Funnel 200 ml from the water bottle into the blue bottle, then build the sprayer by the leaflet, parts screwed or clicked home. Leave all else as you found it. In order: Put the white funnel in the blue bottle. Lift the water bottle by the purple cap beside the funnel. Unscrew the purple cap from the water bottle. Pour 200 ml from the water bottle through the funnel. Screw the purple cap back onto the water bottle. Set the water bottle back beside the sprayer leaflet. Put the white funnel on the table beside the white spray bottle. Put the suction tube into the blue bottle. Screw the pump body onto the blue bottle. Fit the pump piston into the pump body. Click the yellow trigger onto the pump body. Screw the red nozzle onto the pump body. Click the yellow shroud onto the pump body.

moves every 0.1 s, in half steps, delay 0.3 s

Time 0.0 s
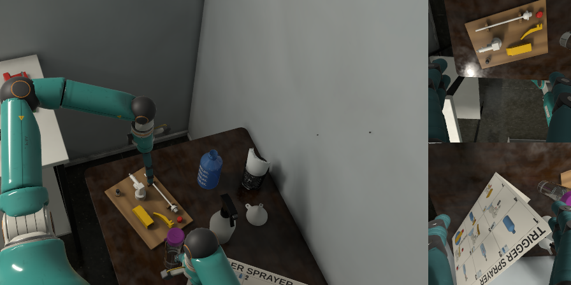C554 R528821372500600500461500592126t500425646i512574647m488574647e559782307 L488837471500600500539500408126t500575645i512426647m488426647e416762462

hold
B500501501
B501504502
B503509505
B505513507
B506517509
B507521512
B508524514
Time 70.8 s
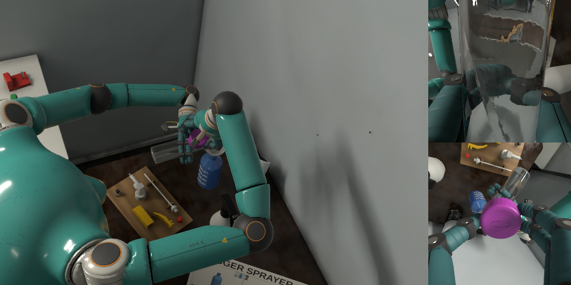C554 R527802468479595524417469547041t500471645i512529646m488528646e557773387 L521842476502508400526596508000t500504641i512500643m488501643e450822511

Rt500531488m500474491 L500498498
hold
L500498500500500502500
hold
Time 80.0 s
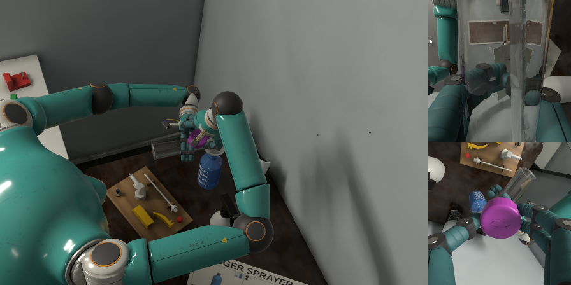C554 R527802468479595524417469547041t500471645i512529646m488528646e557773387 L522839476501503400509600503000t500504641i512500643m488501643e452821511

hold
hold
hold
hold
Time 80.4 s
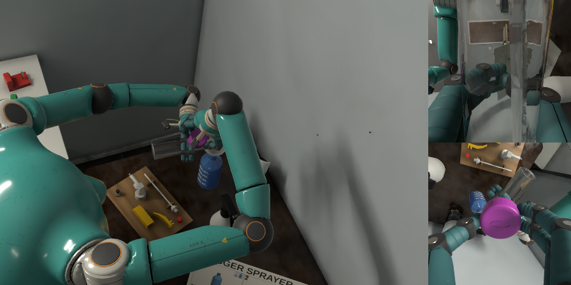C554 R527802468479595524417469547041t500471645i512529646m488528646e557773387 L522839476501503400509600503000t500504641i512500643m488501643e452821511

hold
hold
hold
hold
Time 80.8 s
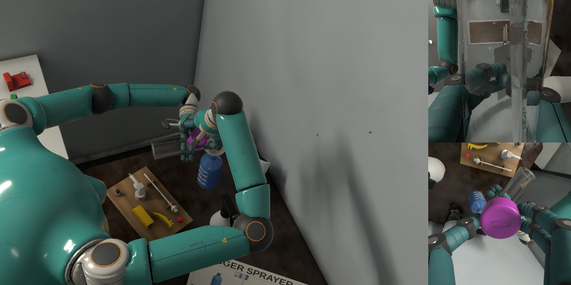C554 R527802468479595524417469547041t500471645i512529646m488528646e557773387 L522839476501503400509600503000t500504641i512500643m488501643e452821511

L500500500500500502500
L500498500501500504500
hold
L500498502499500502500
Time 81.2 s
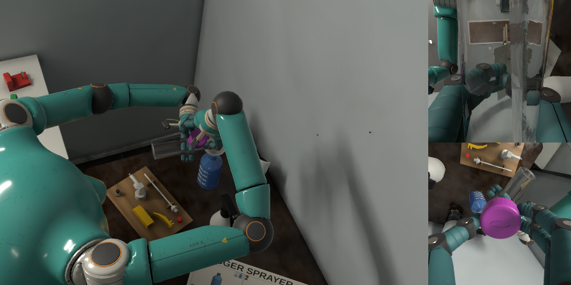C554 R527802468479595524417469547041t500471645i512529646m488528646e557773387 L522839476501503400509600503000t500504641i512500643m488501643e452821511

L500498502499500504500
hold
L500496500500500502500
L500498500499500504500
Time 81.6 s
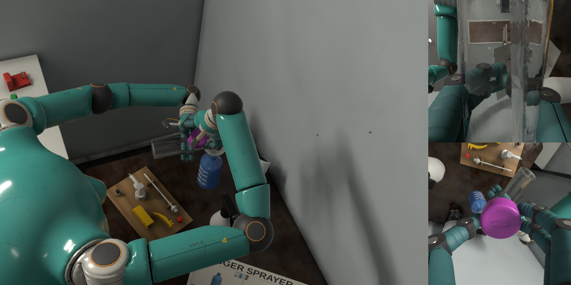C554 R527802468479595524417469547041t500471645i512529646m488528646e557773387 L522839476501502400507600502000t500504641i512500643m488501643e452821511

L500498500
L502498500499500502500
hold
hold
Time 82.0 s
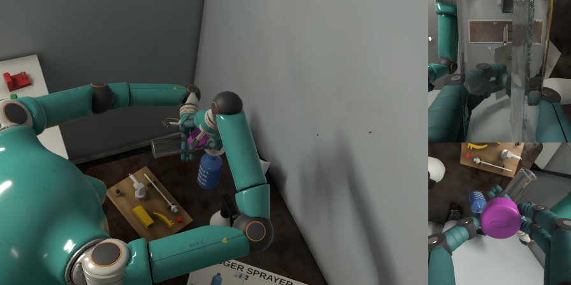C554 R527802468479595524417469547041t500471645i512529646m488528646e557773387 L522838476501502400504600502000t500504641i512500643m488501643e452821511

hold
hold
hold
hold
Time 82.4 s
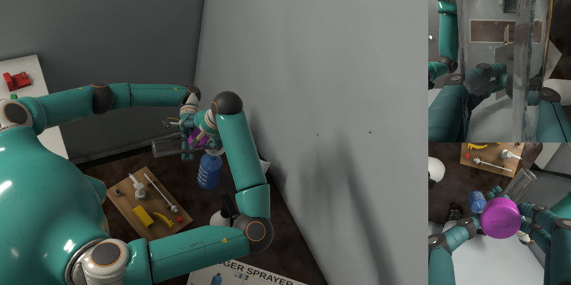C554 R527802468479595524417469547041t500471645i512529646m488528646e557773387 L522838476501501400503600501000t500504641i512500643m488501643e452820511

hold
hold
hold
hold
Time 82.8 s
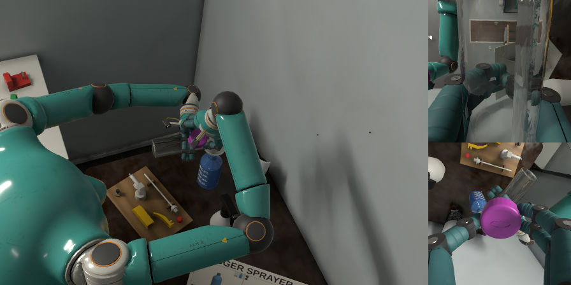C554 R527802468479595524417469547041t500471645i512529646m488528646e557773387 L522838476501501400503600501000t500504641i512500643m488501643e452820511

hold
Ri500474491m500473490
hold
hold
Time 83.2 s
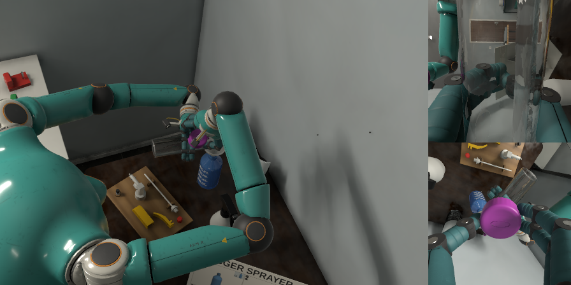C554 R527802468479595524417469547041t500471645i512529646m488528646e557773387 L522838476501501400503600501000t500504641i512500643m488501643e452820511

hold
hold
hold
hold
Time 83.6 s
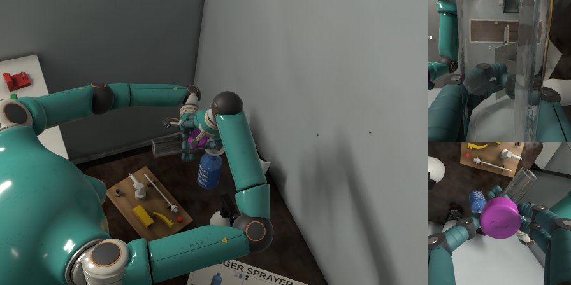C554 R527802468479595524417469547041t500471645i512529646m488528646e557773387 L522838476501501400503600501000t500504641i512500643m488501643e452820511

hold
hold
hold
hold
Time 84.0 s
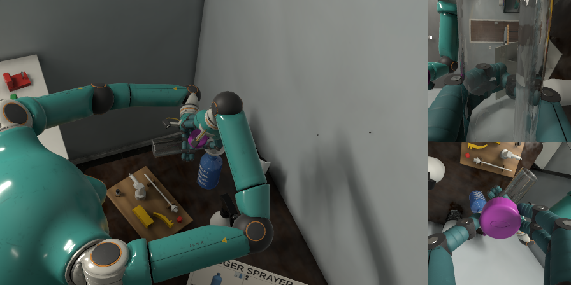C554 R527802468479595524417469547041t500471645i512529646m488528646e557773387 L522838476501501400503600501000t500504641i512500643m488501643e452820511

hold
hold
hold
hold
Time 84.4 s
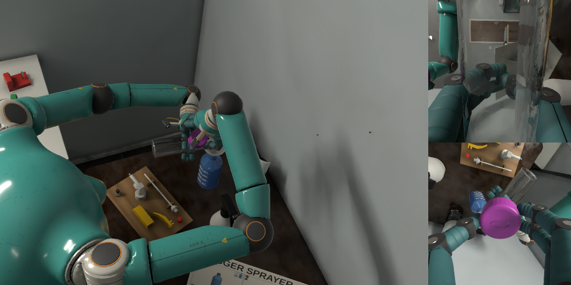C554 R527802468479595524417469547041t500471645i512529646m488528646e557773387 L522838476501501400503600501000t500504641i512500643m488501643e452820511

hold
hold
hold
hold
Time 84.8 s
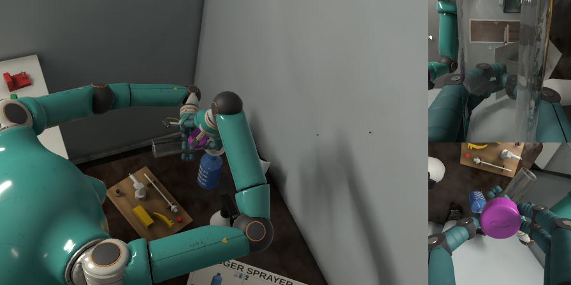C554 R527802468479595524417469547041t500471645i512529646m488528646e557773387 L522838476501501400503600501000t500504641i512500643m488501643e452820511

hold
hold
hold
hold
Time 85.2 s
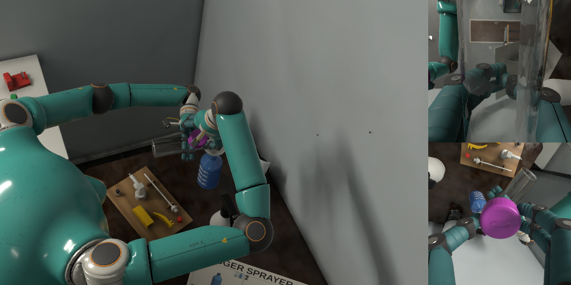C554 R527802468479595524417469547041t500471645i512529646m488528646e557773387 L522838476501501400503600501000t500504641i512500643m488501643e452820511

hold
hold
hold
hold
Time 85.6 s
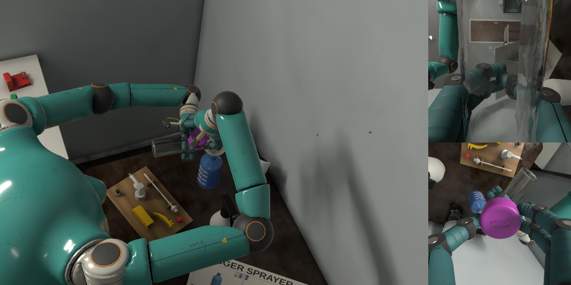C554 R527802468479595524417469547041t500471645i512529646m488528646e557773387 L522838476501501400503600501000t500504641i512500643m488501643e452820511

hold
hold
hold
hold
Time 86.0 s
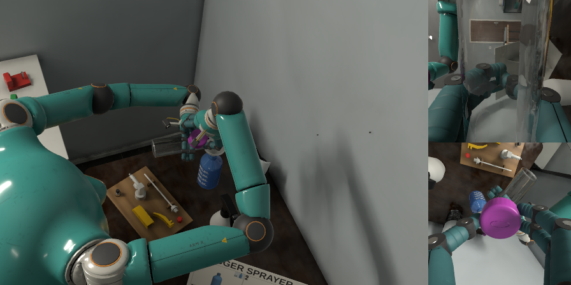C554 R527802468479595524417469547041t500471645i512529646m488528646e557773387 L522838476501501400503600501000t500504641i512500643m488501643e452820511

hold
hold
hold
hold
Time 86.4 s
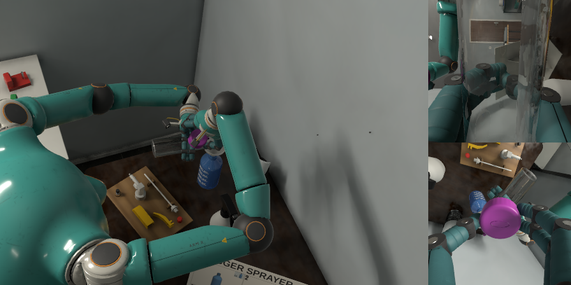C554 R527802468479595524417469547041t500471645i512529646m488528646e557773387 L522838476501501400503600501000t500504641i512500643m488501643e452820511

hold
hold
hold
hold
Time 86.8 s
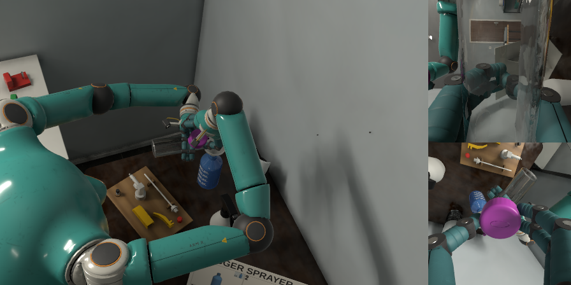C554 R527802468479595524417469547041t500471645i512529646m488528646e557773387 L522838476501501400503600501000t500504641i512500643m488501643e452820511

hold
hold
hold
hold
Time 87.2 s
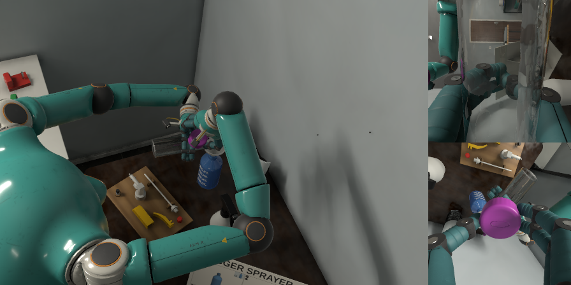C554 R527802468479595524417469547041t500471645i512529646m488528646e557773387 L522838476501501400503600501000t500504641i512500643m488501643e452820511

hold
hold
L498504500503500495500
L498506500506500488500
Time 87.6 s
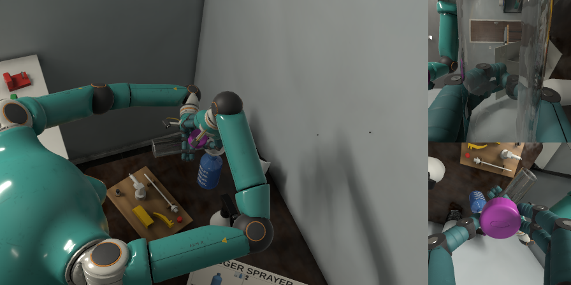C554 R527802468479595524417469547041t500471645i512529646m488528646e557773387 L522838476501501400503600501000t500504641i512500643m488501643e452820511

L498508500505500485500
L498510500505500485500
L498510500505500485500
L498508500505500485500
